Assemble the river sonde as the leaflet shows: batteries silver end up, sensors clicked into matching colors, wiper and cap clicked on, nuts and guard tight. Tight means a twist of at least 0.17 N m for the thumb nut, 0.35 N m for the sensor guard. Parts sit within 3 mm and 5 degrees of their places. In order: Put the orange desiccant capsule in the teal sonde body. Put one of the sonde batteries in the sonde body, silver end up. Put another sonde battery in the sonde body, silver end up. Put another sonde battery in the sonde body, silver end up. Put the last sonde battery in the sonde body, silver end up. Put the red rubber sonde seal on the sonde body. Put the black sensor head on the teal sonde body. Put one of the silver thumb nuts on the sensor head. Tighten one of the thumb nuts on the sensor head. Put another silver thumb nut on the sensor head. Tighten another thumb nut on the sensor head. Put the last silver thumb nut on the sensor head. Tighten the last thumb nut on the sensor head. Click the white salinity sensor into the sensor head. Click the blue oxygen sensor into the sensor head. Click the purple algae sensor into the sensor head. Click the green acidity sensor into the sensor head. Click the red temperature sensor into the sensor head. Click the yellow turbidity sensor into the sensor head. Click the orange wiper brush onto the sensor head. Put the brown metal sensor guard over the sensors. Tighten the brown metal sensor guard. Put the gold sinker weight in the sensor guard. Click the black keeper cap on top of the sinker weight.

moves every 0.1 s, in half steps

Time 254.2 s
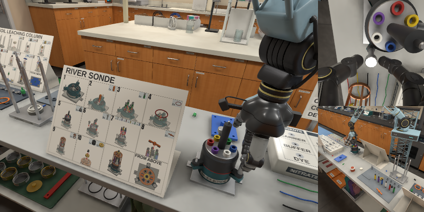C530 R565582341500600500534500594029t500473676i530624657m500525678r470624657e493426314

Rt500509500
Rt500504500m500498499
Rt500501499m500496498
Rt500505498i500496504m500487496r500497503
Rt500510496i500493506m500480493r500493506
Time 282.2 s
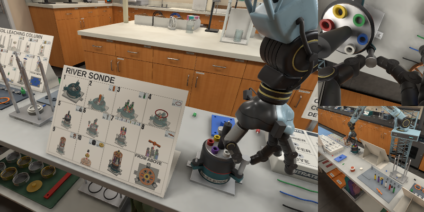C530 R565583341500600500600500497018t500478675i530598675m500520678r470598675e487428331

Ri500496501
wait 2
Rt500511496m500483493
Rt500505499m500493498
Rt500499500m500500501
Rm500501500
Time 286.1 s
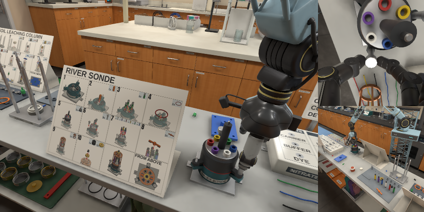C530 R565583341500600500553500585019t500478675i530612667m500520677r470610669e493426316

R500498500499586502500i500492505
R500498500499586502500i500493504
R500498500498586499500i500493504r500499500
R500498500498584499500
R500500500500582500500i500496502r500497502
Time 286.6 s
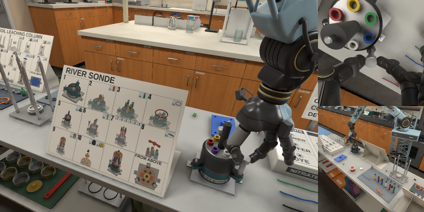C530 R565583341500600500598500522019t500478675i530601674m500520677r470607671e489428327

R500498500500556500500i500497501r500494503
R500498500498524499500
Ri500497501r500497501
Ri500497501r500496502
Rt500510496m500484494r500496502
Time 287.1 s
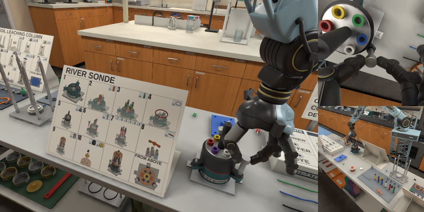C530 R565583341500600499600500496019t500478675i530595676m500520677r470600674e487428331

Rt500504499i500501500m500493498r500499501
Rt500499500i500502499m500501500r500502499
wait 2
Rt500499500m500501500
Rt500498500m500502500
Rt500497500m500503500
Rm500502500
Ri500511495r500509495
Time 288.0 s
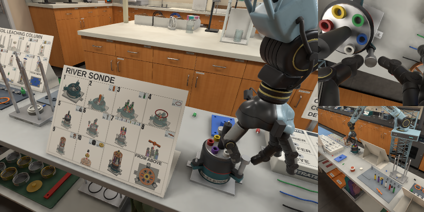C530 R566582341500600499600500496028t500473676i530597675m500524678r470601674e487428331

R498500499500498500500i500519489m500501500r500516490
R498500499500472500500i500518489r500515490
R498500499502438501500i500513490r500512491
R501500498502420501500i500510492r500509492
R501500498500414500500i500505496r500507494
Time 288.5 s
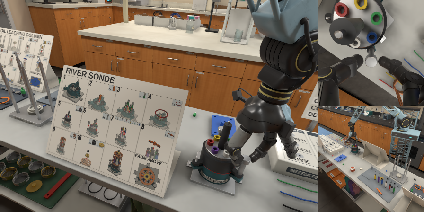C530 R565583341500600500592500540029t500473676i530620662m500525678r470621660e489427326

R500500500500414500500
R499500502500416500500i500504497
R501498498500416500500
R500498500500418500500
R498500499502442501500
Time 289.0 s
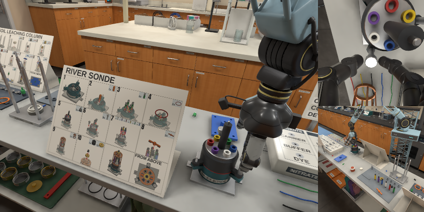C530 R565582341500600499539500592029t500473676i530624658m500525678r470624657e493426316

R500500500
R500500500
hold
Rt500501500m500499500
R500500500500500500500t500505500m500496500
Rm500495500
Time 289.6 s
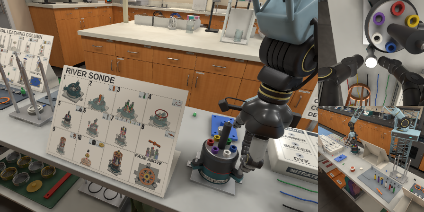C530 R565583341500600500534500594028t500473676i530624658m500525678r470624657e494426313

Rt500505500m500495500
Rt500501500m500499500
Rt500504498i500500499m500493497r500498501
Rt500509496i500496503m500486494r500493506
Rt500513495i500493506m500480492r500493506
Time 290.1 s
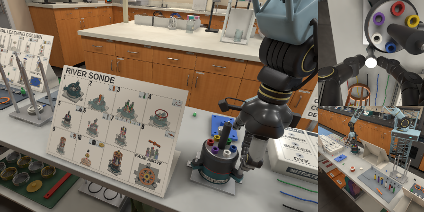C530 R565583341500600500534500594020t500477675i530618663m500521677r470620660e494426313

R500498500500502500500i500493505r500492506
R498498499500528500500i500494504r500492506
R498498499500562500500i500495503r500492506
R500498500498582499500i500492505r500492505
R501498498498586499500i500492505r500492505
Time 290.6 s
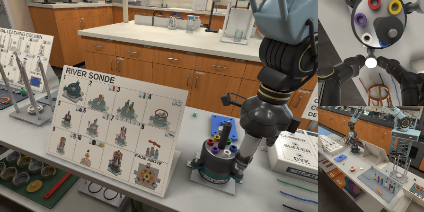C530 R565583341500600500566500575019t500478675i530609669m500520677r470609669e492427319

R501498498500586500500i500492505r500492505
R498498499500586500500i500494503r500492505
R498498499500584500500
R498498499498582499500
R500498500498556499500i500496501r500499500
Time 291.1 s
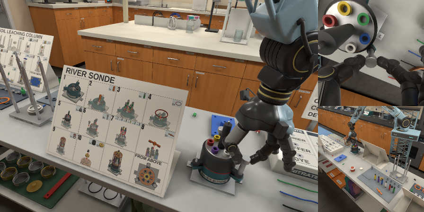C530 R565583341500600500600500501019t500478675i530599674m500520677r470599675e488428329

R500498500500524500500
Ri500496502r500499500
Rr500497501
Rt500510496i500499501m500484494
Rt500504499i500500499m500493498r500500501
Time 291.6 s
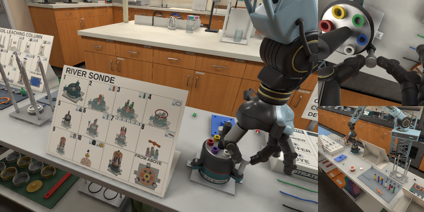C530 R565583341500600500600500496019t500478675i530595676m500520677r470596676e487428331

Rt500499500i500501499m500500501r500502499
Rm500501500
hold
Rt500500499m500501499
Rt500498500m500502500
Rm500502500
R498500499500498500500t500498500
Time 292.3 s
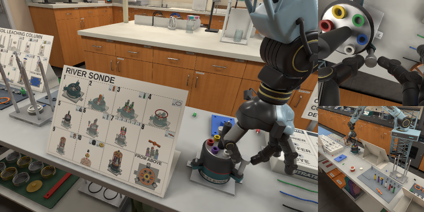C530 R565583341500600500600500496025t500475675i530596675m500523678r470598675e487428331

R498500499500472500500i500511495r500510495
R498500499500438500500i500520489m500501500r500516490
R501498498500418500500t500499500i500519488r500516490
R500500500500414500500i500515489m500501500r500516489
R500500500500414500500i500511492r500511491
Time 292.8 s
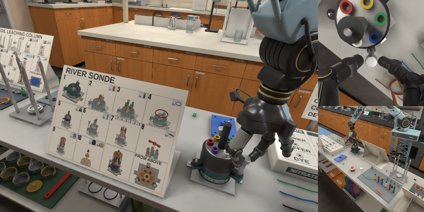C530 R565583341500600500588500548028t500473675i530617663m500525678r470617664e490427323

R500500500500416500500i500507494r500507494
R500498500500416500500i500504497r500504497
R500498500500418500500
R500498500500444500500i500501499r500501499
R500500500500476500500
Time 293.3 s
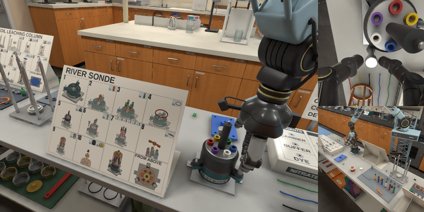C530 R565583341500600500536500593029t500473676i530625657m500525678r470624657e494426314

hold
Ri500504497
Ri500503497
Rt500504500m500496500
Rt500507500i500501499m500493500
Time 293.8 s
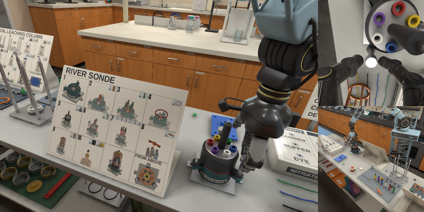C530 R565583341500600500534500594028t500473675i530624657m500524678r470625657e494426314

Rt500501500m500499500
Rt500503499i500498502m500494498r500498502
Rt500507497i500493506m500487495r500493506
R500500500500502500500t500512495i500493506m500480492r500493506
R498498499500528500500t500511496i500492506m500482493r500492506
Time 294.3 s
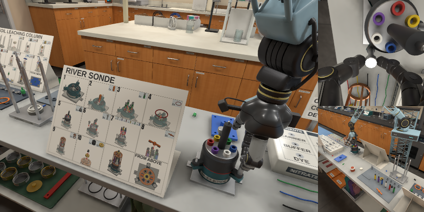C530 R565583341500600500534500594020t500477675i530621661m500520677r470621660e494426314

R498498499500562500500t500512496i500492506m500482493r500492506
R498498499500582500500i500492506r500492506
R500498500500586500500i500492505r500492505
R500498500500586500500i500492505r500492505
R500498500500586500500t500511496i500492505r500492505
